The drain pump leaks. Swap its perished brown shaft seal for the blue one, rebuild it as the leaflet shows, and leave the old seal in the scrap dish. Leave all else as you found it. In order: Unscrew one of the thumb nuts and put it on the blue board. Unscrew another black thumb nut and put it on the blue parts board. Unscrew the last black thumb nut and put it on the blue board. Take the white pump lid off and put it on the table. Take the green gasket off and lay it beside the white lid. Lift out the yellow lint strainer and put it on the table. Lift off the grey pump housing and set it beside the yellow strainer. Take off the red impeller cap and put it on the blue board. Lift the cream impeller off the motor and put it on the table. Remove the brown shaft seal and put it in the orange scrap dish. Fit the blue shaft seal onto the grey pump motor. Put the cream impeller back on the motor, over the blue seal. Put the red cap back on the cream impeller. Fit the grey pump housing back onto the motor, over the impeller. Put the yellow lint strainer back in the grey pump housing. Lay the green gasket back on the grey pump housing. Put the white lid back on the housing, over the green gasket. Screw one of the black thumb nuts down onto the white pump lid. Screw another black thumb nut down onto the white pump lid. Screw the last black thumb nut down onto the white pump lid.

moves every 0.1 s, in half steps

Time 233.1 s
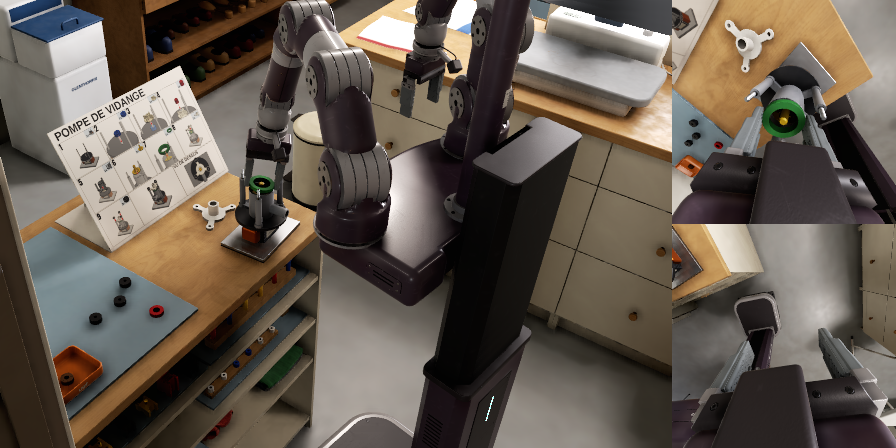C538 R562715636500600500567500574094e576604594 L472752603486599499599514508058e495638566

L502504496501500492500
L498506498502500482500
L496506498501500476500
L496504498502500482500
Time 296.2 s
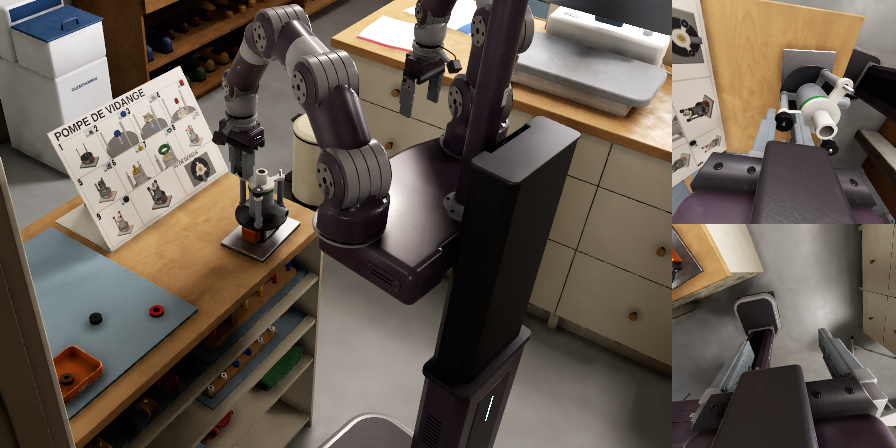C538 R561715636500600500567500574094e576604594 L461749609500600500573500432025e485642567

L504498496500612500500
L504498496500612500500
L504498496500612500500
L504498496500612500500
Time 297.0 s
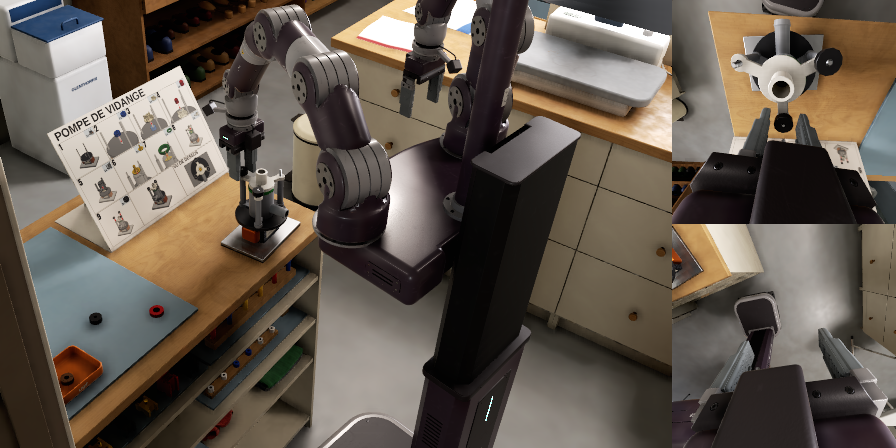C538 R562715636500600500567500574094e576604594 L461750609500600500430500429039e485642567

L502496496502524500500
hold
L498498500500492500500
L498500500500454500500
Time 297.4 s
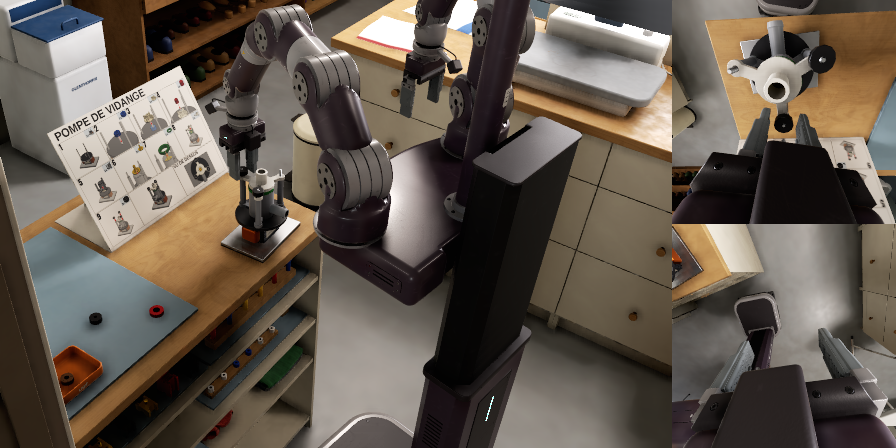C538 R562715636500600500567500574094e576604594 L461749609500600500428500430039e485642567

L500500498500412500500
L502498496500390500500
L502496496500388500500
L500498498500388500500
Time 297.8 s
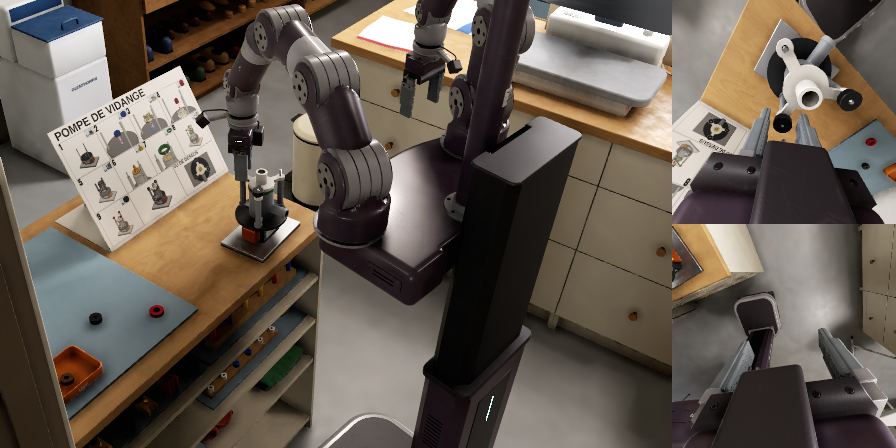C538 R562715636500600500567500574094e576604594 L461749609500600500502500400039e485642567

L500498498500386500500
L500500498500388500500
L500500498500388500500
L500498498500388500500
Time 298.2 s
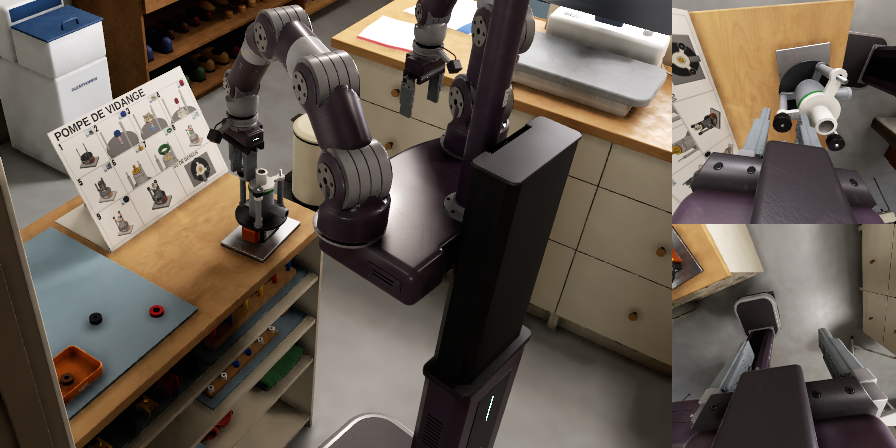C538 R562715636500600500567500574094e576604594 L461750609500600500575500434039e485642567

L502498496500388500500
L500498496500388500500
L500498496500388500500
L500498498502386500500
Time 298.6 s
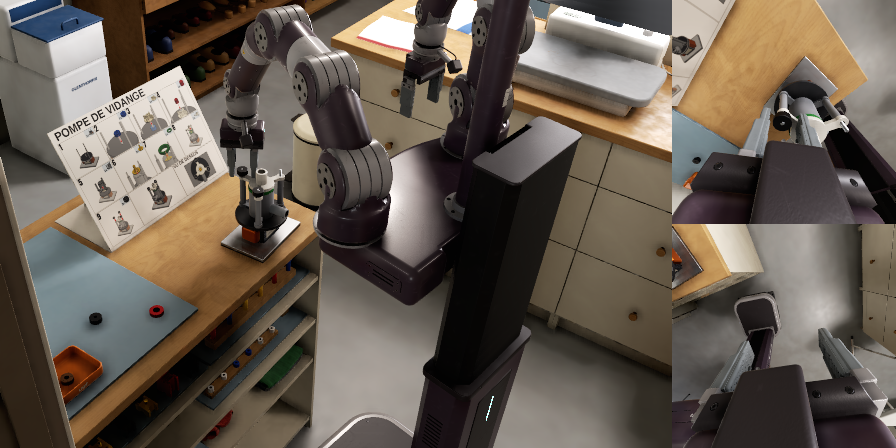C538 R562715636500600500567500574094e576604594 L461750609500600500599500511039e485642567

L500498498502386500500
L500498498500388498500
L500498498500388498500
L500498498500388500500
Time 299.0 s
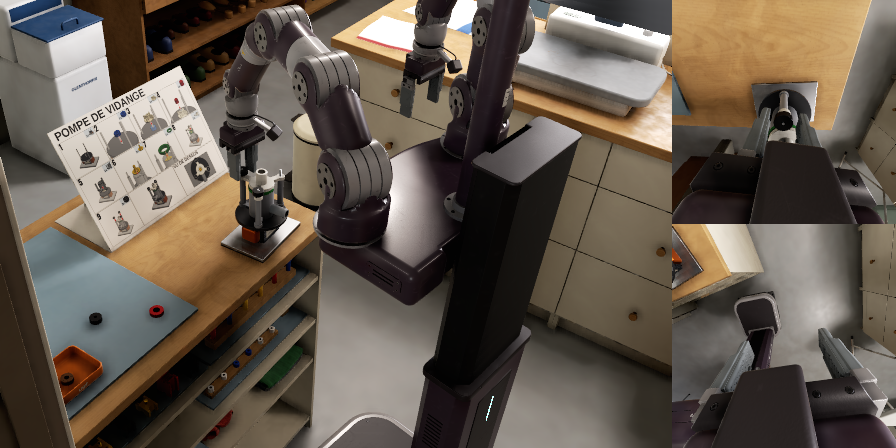C538 R562715636500600500567500574094e576604594 L461749609500600500559500581039e485642567

L502498498500388500500
L502498498500388500500
L502498496500388500500
L500500496502388500500
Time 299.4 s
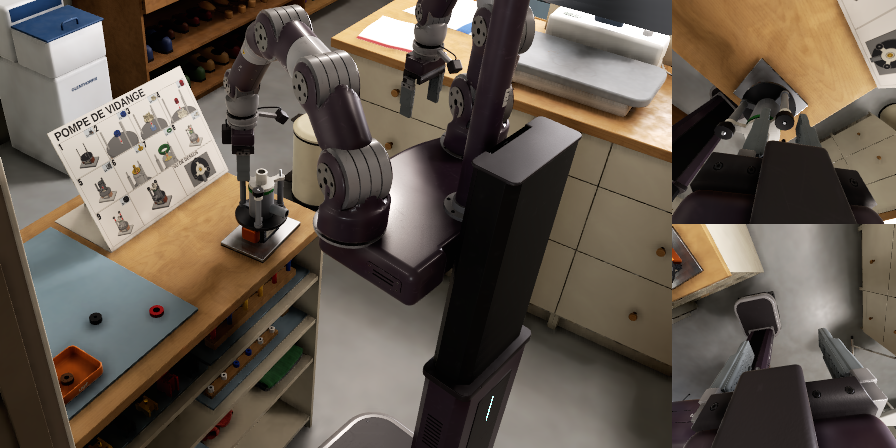C538 R562715636500600500567500574094e576604594 L462749609500600500480500598039e485642567

L500500498502388500500
L500498498500386500500
L500498498500386500500
L500498496500388500500
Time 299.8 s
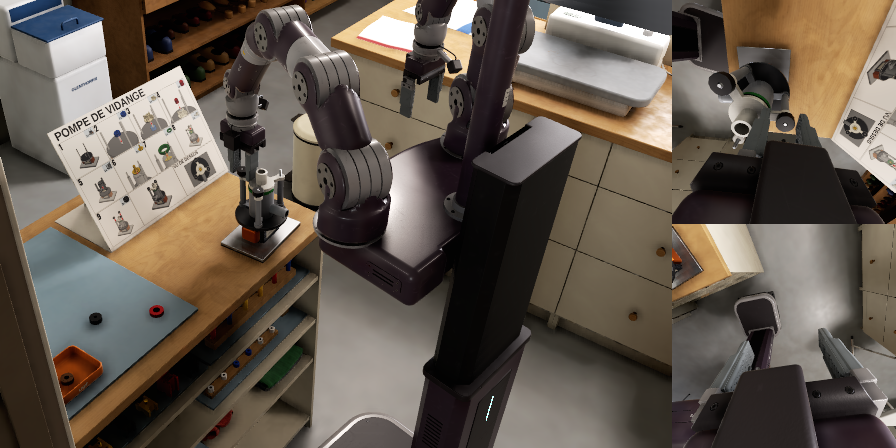C538 R562715636500600500567500574094e576604594 L461750609500600500420500559039e485642567

L500498496500388500500
L500498498500388500500
L500498500502396500500
L500498498502434500500
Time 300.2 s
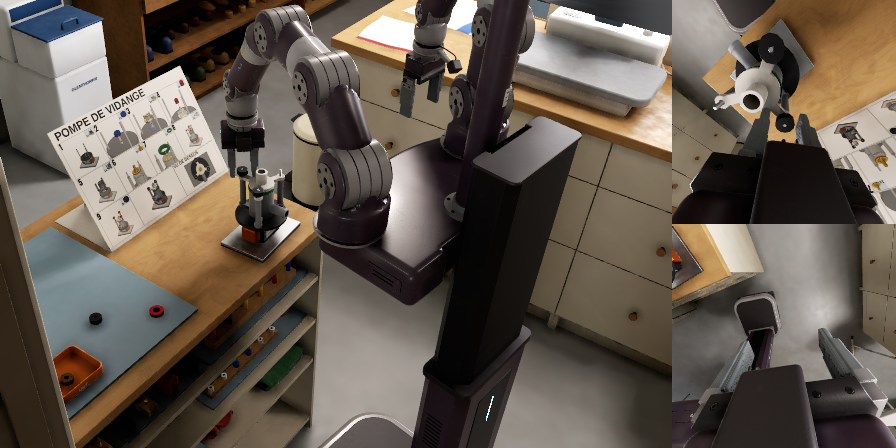C538 R562715636500600500567500574094e576604594 L461750609500600500401500483039e485642567

L500498496500474500500
hold
L500498498500502500461
hold
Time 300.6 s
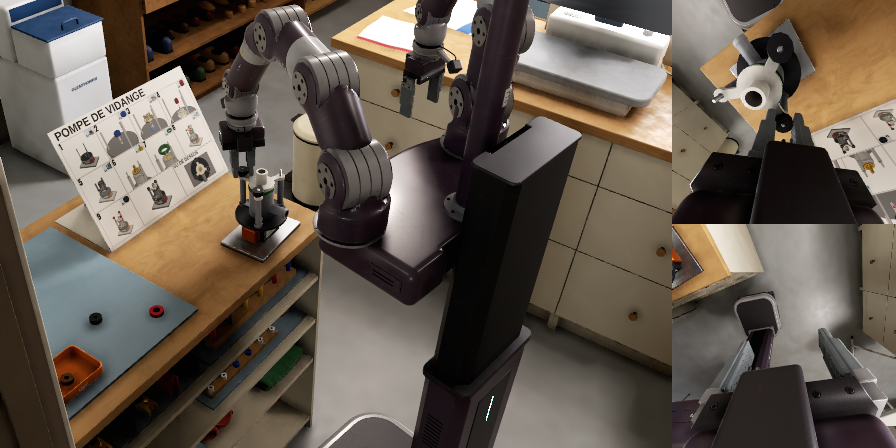C538 R561715636500600500567500574094e576604594 L461750609500600500404500472024e485642567

L504500498500500500500
hold
hold
hold
L502500498500546500500
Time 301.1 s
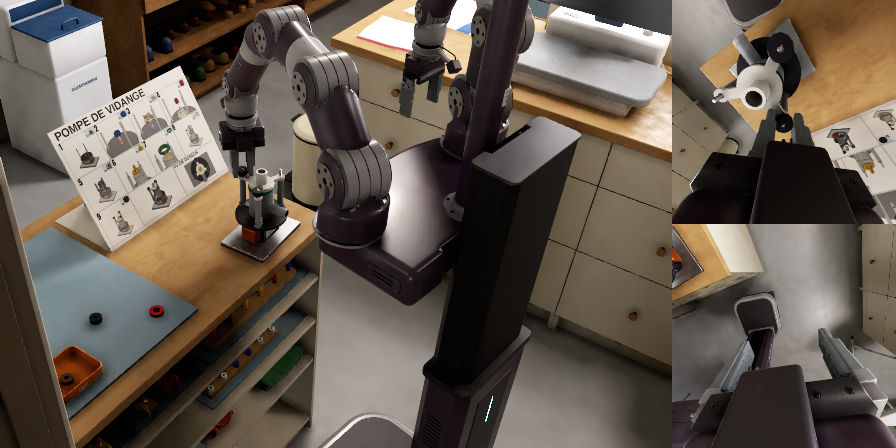C538 R561715636500600500567500574094e576604594 L461750609500600500403500475024e485642567

L502500498500594500500
L502498498500612500500
L502498498500614500500
L502500498500614500500
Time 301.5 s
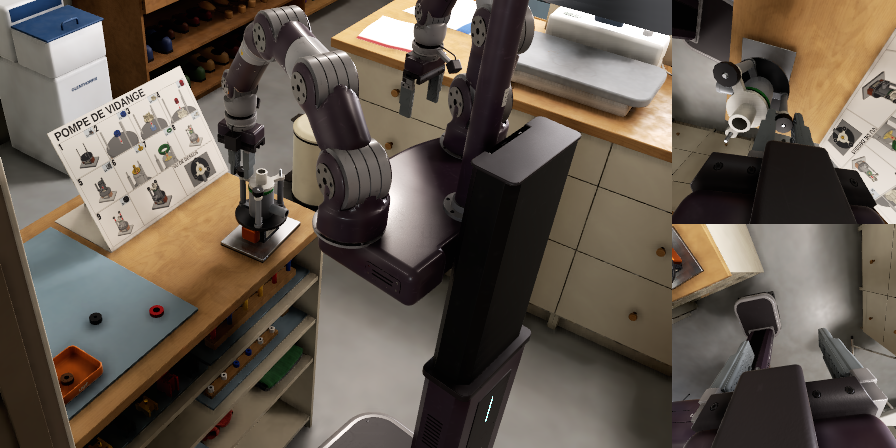C538 R561715636500600500567500574094e576604594 L461750609500600500415500553024e485642567

L504500498500614500500
L504500498500614500500
L504500498502614500500
L504498498502614500500
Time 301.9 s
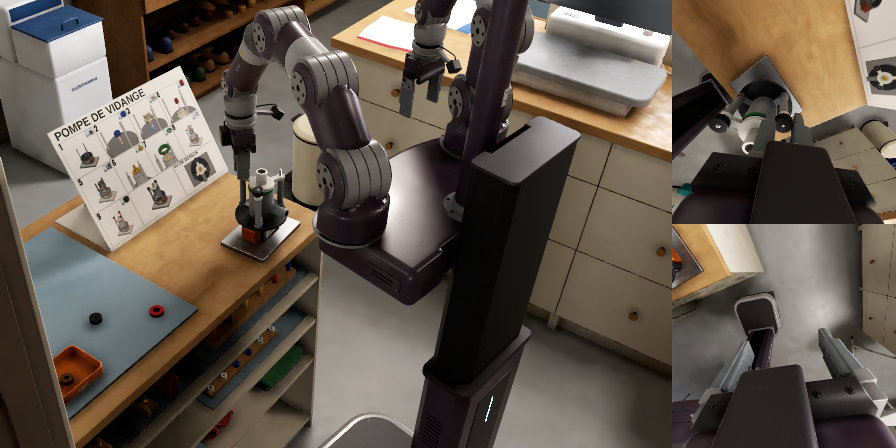C538 R561715636500600500567500574094e576604594 L460750610500600500481500598024e485643567

L504498498502616500500
L506498499500616500500
L506500501500614500500
L506498501500614500500
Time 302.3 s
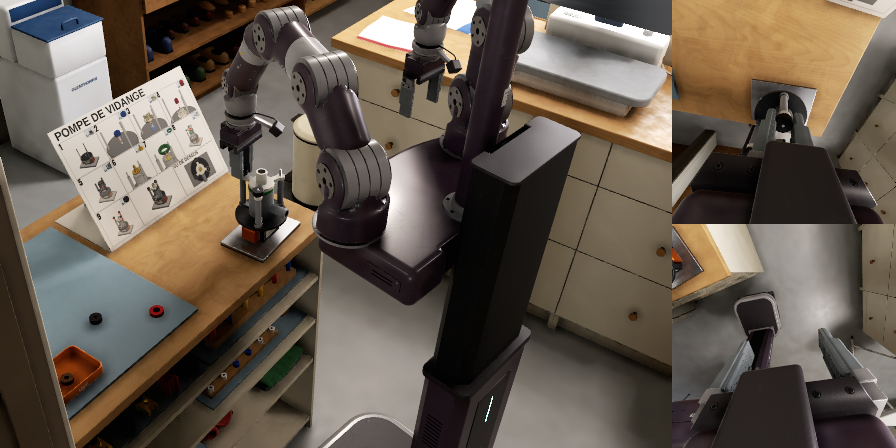C538 R561715636500600500567500574094e576604594 L461750610500600500552500586024e485643567

L506498499502614500500
L506498499502614500500
L504498498500614500500
L504500498500614500500
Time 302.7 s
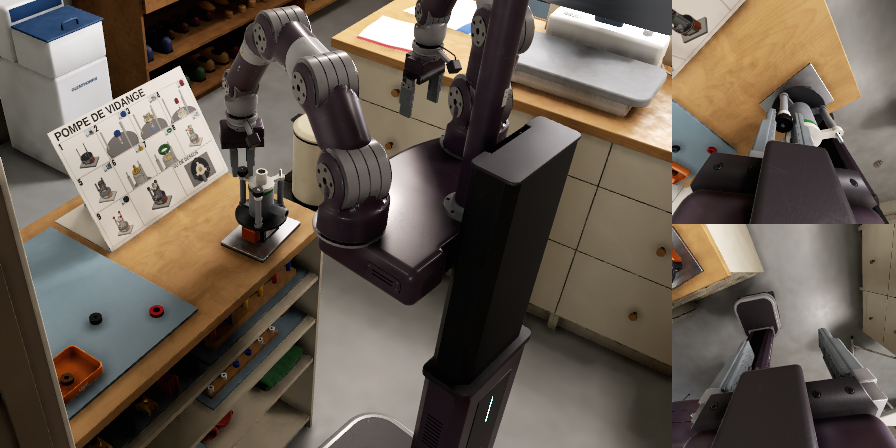C538 R561715636500600500567500574094e576604594 L461750610500600500600500510024e485643567

L504500498500614500500
L504500496500616500500
L504500496500616500500
L504498496500614500500
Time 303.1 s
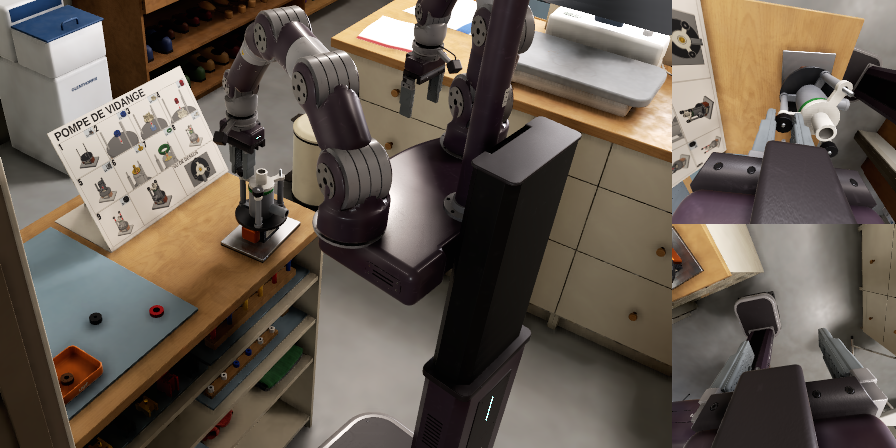C538 R561715636500600500567500574094e576604594 L461750610500600500580500440024e485643567

L504498496500614500500
L504498496500614500500
L504498496500614500500
L502498496500614502500
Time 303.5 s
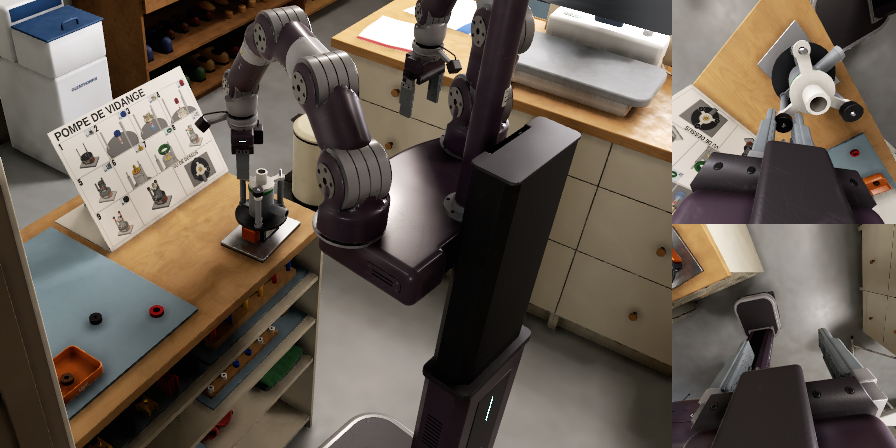C538 R561715636500600500567500574094e576604594 L461750610500600500500500400024e485643567

L502500498500614502500
L502500498500614500500
L502500498500606500515
L502500498500568500514
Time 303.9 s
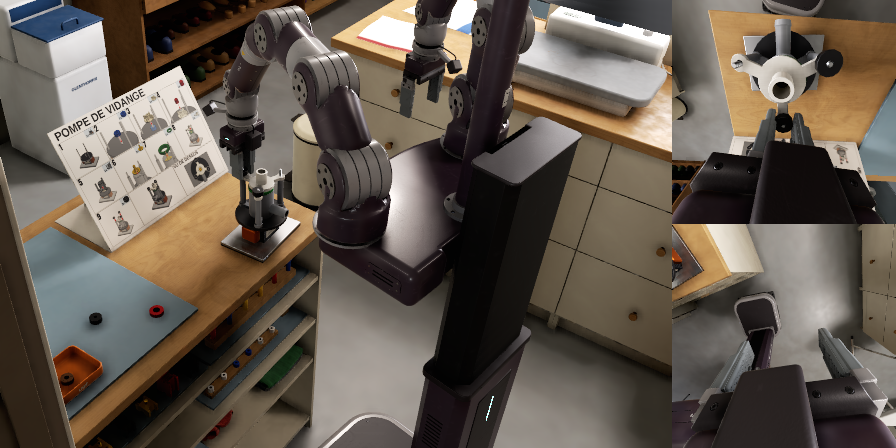C538 R561715635500600500567500574094e576604594 L461750609500600500435500424024e485643567

L502500498500526500500
L502498498
L500498498500492500500
L500498496500454500500
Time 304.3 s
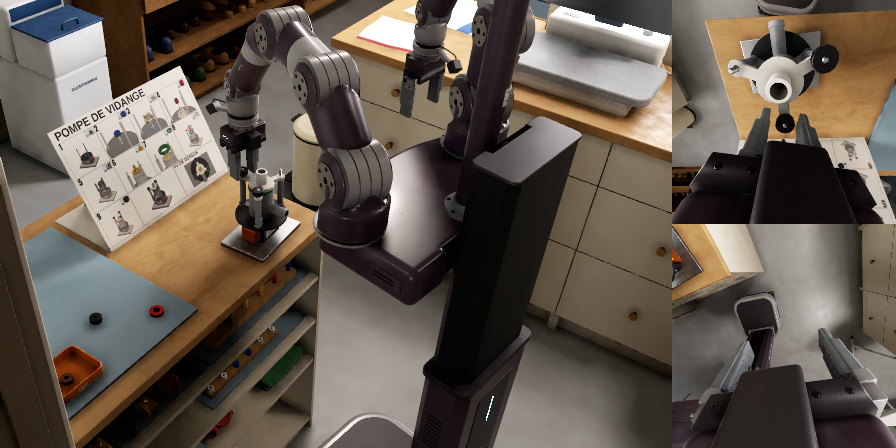C538 R562715636500600500567500574094e576604594 L461750610500600500431500428038e485643567

L500498496500412500500
L500496496500390500500
L500498496500388500500
L500498496500388500500
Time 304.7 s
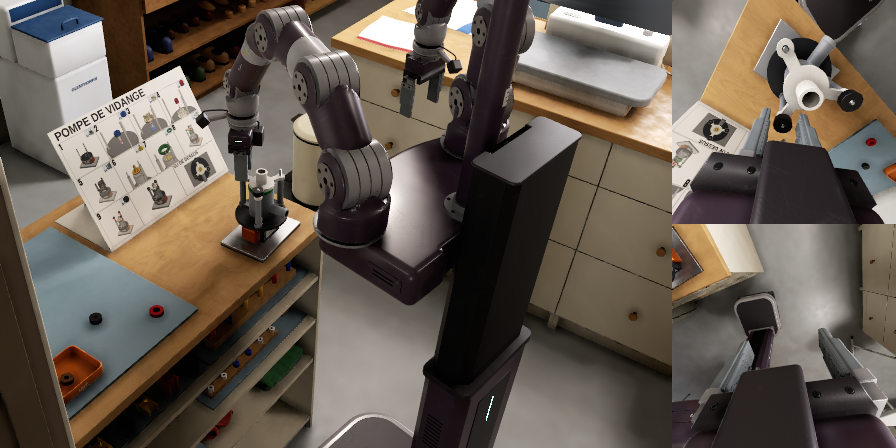C538 R562715636500600500567500574094e576604594 L461750609500600500502500400038e485643567

L500498498500388500500
L500498498502386500500
L500498498500386500500
L500498498500388500500
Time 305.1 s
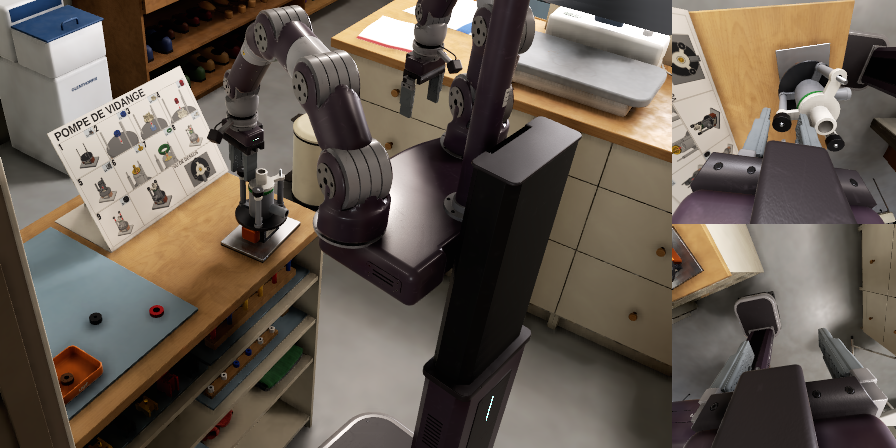C538 R562715636500600500567500574094e576604594 L461750609500600500569500427038e485642567

L500498498500388500500
L500498498500388500500
L500498498500388500500
L500500498500388500500
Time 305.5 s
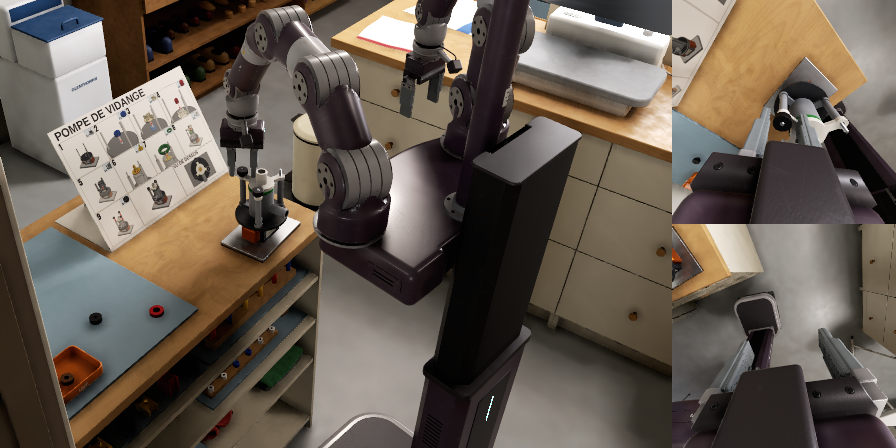C538 R562715636500600500567500574094e576604594 L461750610500600500600500501038e485643567

L500500496502388500500
L500500498502388500500
L500498498500386498500
L500498498500386498500
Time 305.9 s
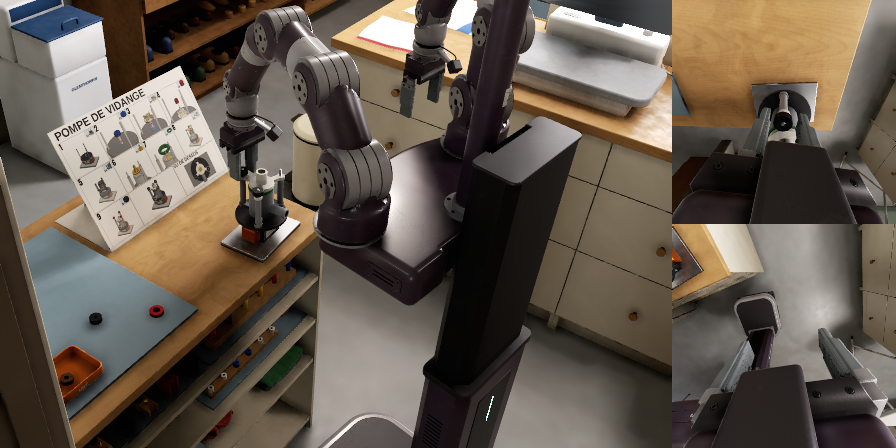C538 R562715636500600500567500574094e576604594 L461750610500600500558500581038e485643567

L500498498500388500500
L500498498500388500500
L500498498500388500500
L500498496502388500500
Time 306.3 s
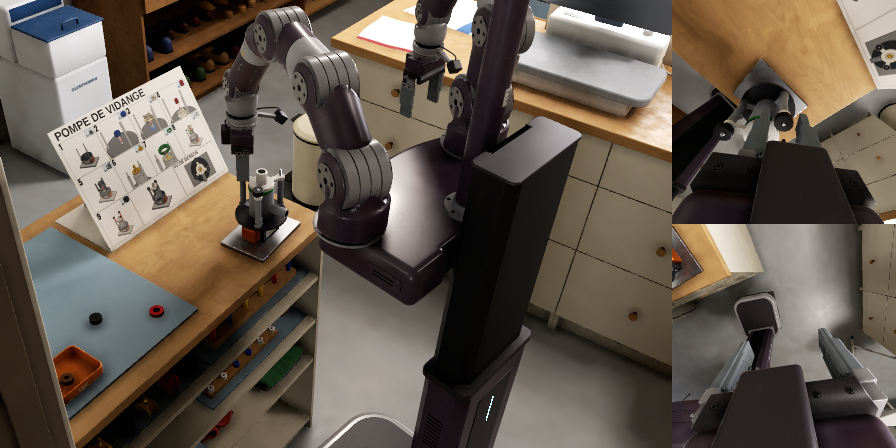C538 R562715636500600500567500574094e576604594 L461750610500600500480500598038e485643567

L502498498502388500500
L502498498500388500500
L500498498500386500500
L500498498500386500500
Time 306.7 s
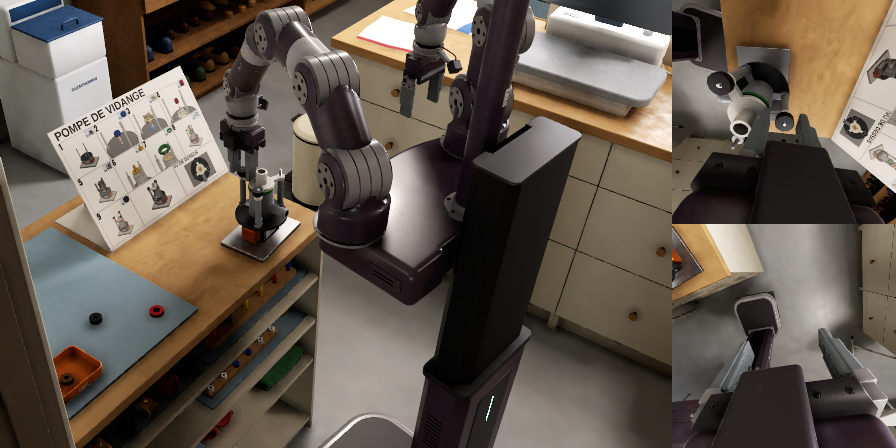C538 R562715636500600500567500574094e576604594 L461750610500600500414500551038e485643567

L500498496500388500500
L500498496500388500500
L502500498502396500500
L502500498502434500500
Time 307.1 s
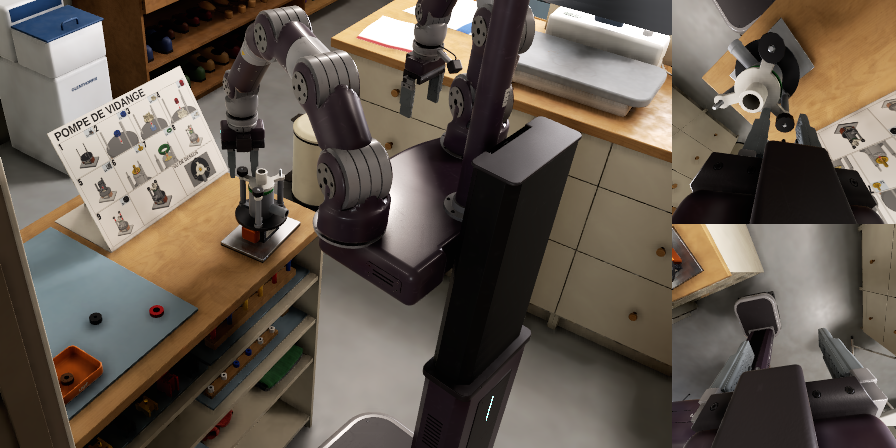C538 R562715636500600500567500574094e576604594 L461750610500600500401500483038e485643567

L502498496500474500500
L500498496
L500498498500502500462
L500498498500502500500
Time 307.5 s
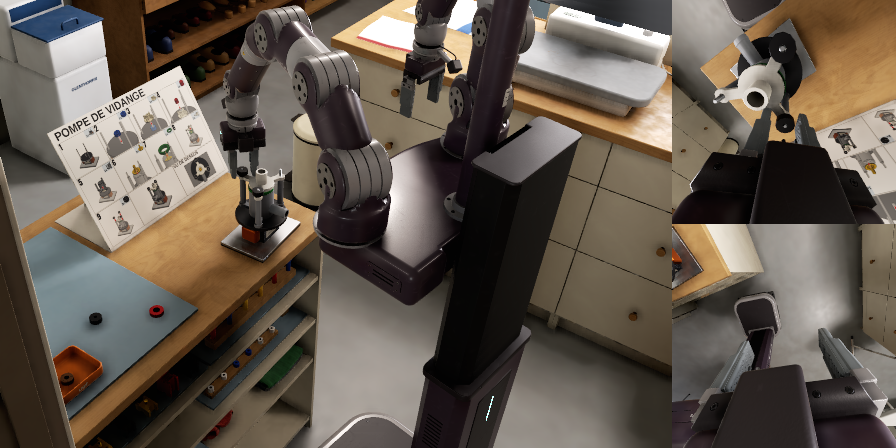C538 R562715636500600500567500574094e576604594 L461750610500600500404500472025e485643567

hold
hold
hold
hold
L502498496500546500500
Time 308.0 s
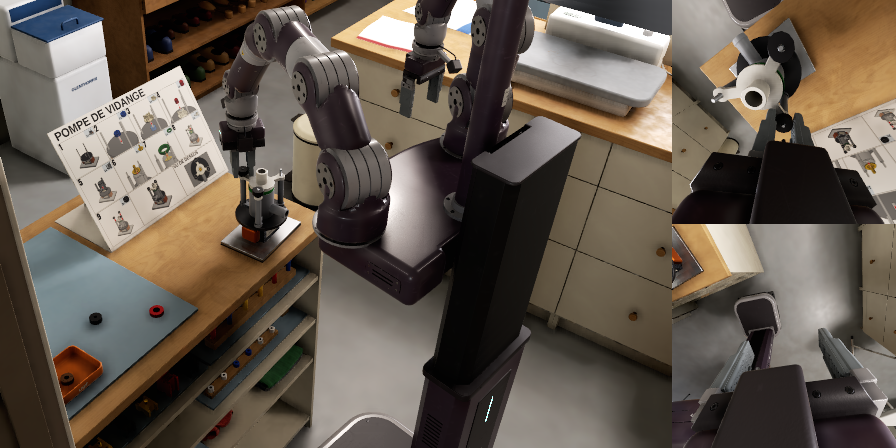C538 R561715636500600500567500574094e576604594 L461750610500600500404500472024e485643567

L502498496500592500500
L502498496500612502500
L502498496500614502500
L502498496500614500500
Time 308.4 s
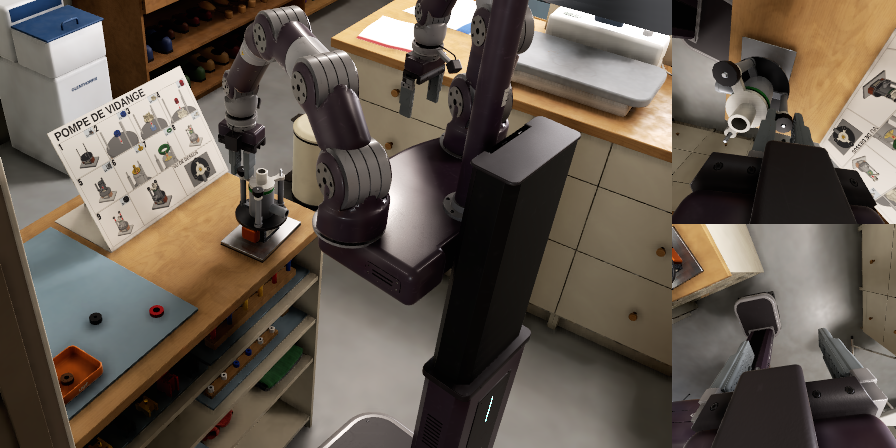C538 R561715636500600500567500574094e576604594 L461750610500600500415500553024e485643567

L502498496500614500500
L502498496500614500500
L504498496500614502500
L504496496500614502500
